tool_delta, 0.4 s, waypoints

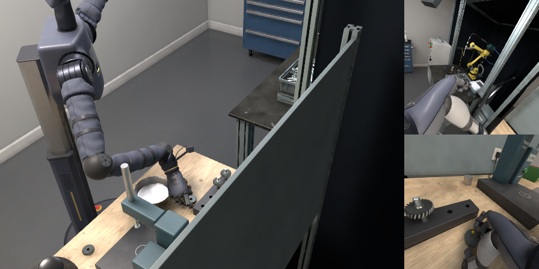R -83 1182 1068, 42 91 3, 7 0 -100, 33, tips 15 13 109, 16 80 110, 6 44 74, -10 40 66, -22 39 60. L -207 475 1569, 54 56 -63, -78 5 -63, 96, tips 15 12 123, 21 -106 124, 4 -106 125, -13 -107 122, -28 -104 102. Camera 1183, -2 62 78, 100 4 0

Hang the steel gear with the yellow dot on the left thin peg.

R499500503500500500487t501509497i501491498m500500500r500500500l500500500 L500500500
